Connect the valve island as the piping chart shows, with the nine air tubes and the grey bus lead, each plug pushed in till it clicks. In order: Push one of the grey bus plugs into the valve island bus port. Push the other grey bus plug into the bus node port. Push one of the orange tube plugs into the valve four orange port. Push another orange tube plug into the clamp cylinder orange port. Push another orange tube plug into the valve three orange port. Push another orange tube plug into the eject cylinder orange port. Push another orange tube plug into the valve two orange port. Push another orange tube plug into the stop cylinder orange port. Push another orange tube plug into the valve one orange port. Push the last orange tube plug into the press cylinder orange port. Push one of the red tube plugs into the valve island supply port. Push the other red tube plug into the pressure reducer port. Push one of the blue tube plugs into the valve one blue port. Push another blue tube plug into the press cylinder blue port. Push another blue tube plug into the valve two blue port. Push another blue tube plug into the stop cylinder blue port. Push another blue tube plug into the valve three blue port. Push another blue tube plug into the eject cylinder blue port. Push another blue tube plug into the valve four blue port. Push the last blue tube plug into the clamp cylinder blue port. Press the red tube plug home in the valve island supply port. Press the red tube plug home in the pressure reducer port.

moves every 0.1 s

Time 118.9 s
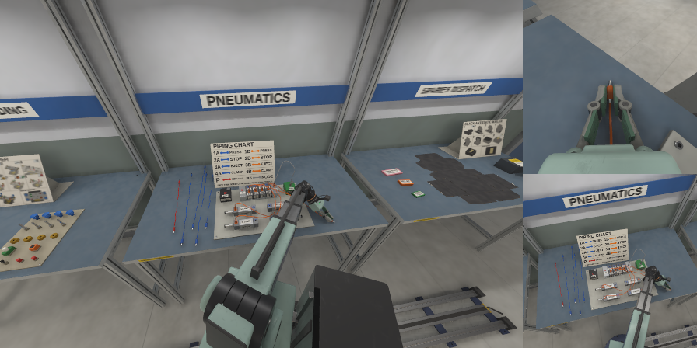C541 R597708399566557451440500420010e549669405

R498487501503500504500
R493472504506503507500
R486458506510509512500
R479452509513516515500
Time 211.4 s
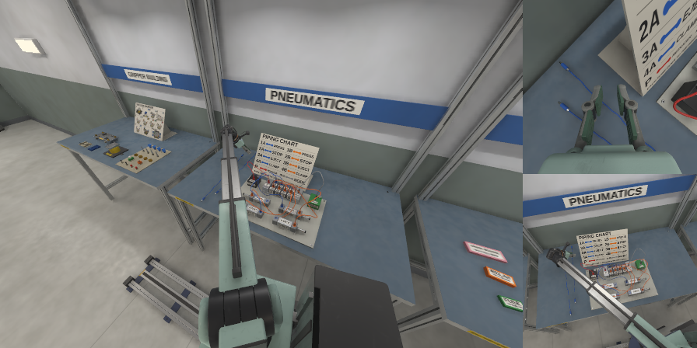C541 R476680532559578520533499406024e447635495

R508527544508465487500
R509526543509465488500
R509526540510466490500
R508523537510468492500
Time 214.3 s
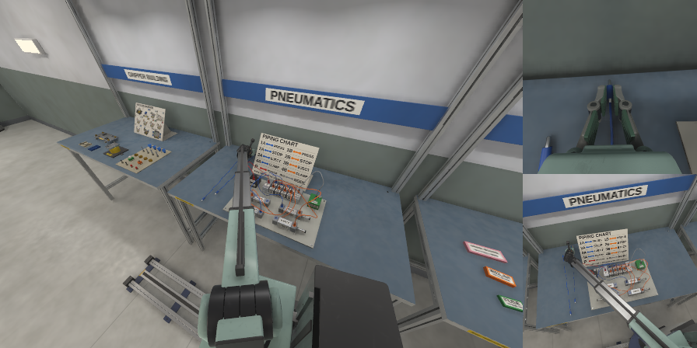C541 R488708569540557572588500452010e468671503

R500498500498500501500
R500488498496500502500
R498475490493501504500
R495461476490503506500
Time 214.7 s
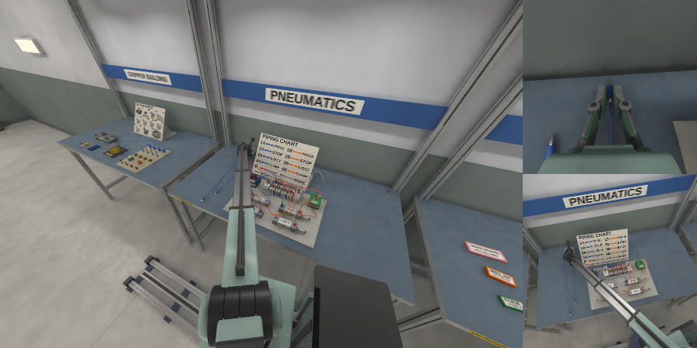C541 R488705568539560570588500452010e468666503

R492455460487505508500
R489454446486507508500
R488455439486509509500
R487457435486510509500
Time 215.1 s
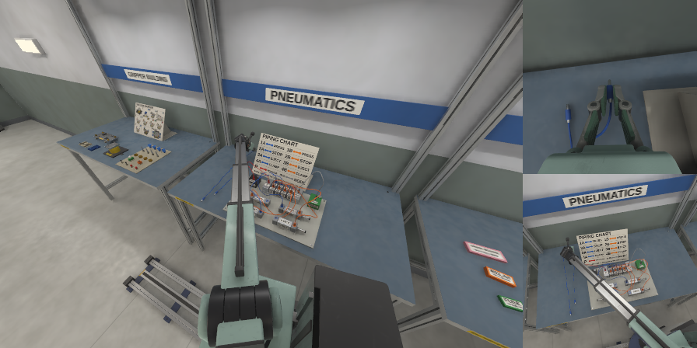C541 R485689552537573557584500446010e467646494

R487461434486511510500
R487463432486511510500
R488465430486511510500
R489466429486511511500
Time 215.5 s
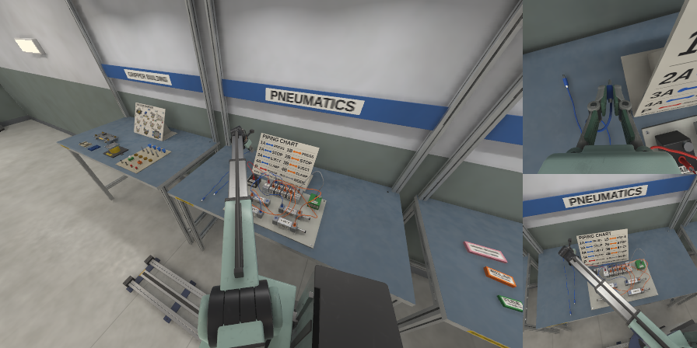C541 R480676528533585540576500436010e465628480

R491467429487512511500
R494467429488512512500
R495469428488512512500
R496471426488512513500
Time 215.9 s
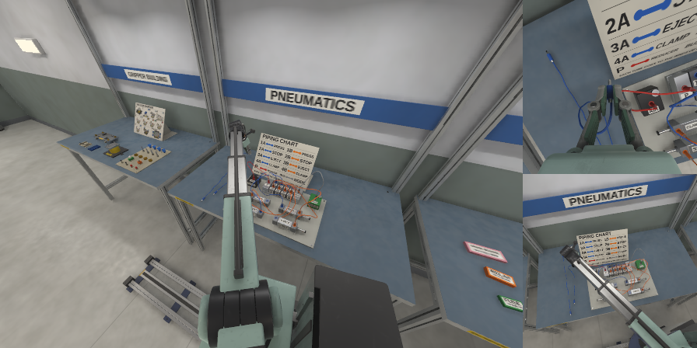C541 R478665504525594523567500426010e466613465

R499475424488513514500
R505477423488513515500
R516480424488514516500
R526484427488514517500
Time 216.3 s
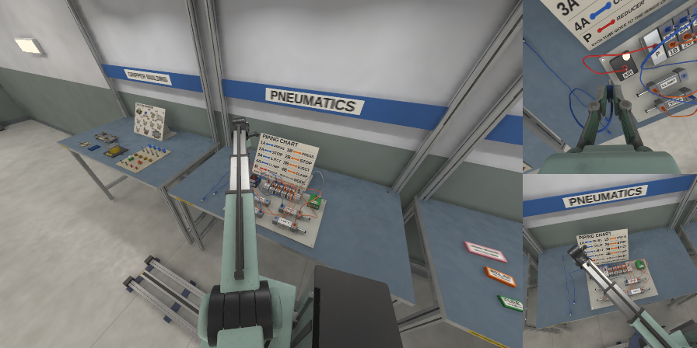C541 R479657478511599507555500417010e475603448

R539489434489514517500
R551494444490514518500
R562500456491514518500
R569505468492514518500
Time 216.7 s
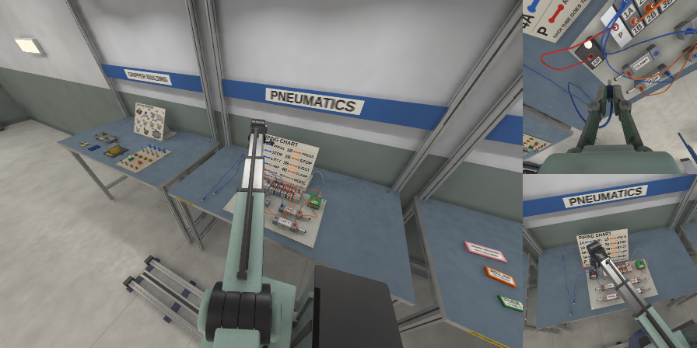C541 R494654457489599495541500409010e499601434

R572510479492513517500
R573514489493513517500
R572521497494513517500
R570527504496512517500
